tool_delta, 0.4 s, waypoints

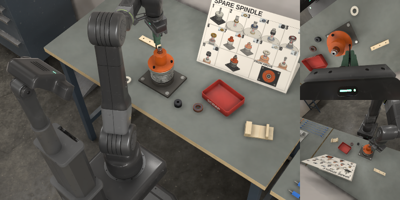R -70 1153 1225, 0 100 0, -47 0 88, 4. Base. Camera 1349, -7 78 62, 100 9 0

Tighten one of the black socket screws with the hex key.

R503495504500500610496 B500500500
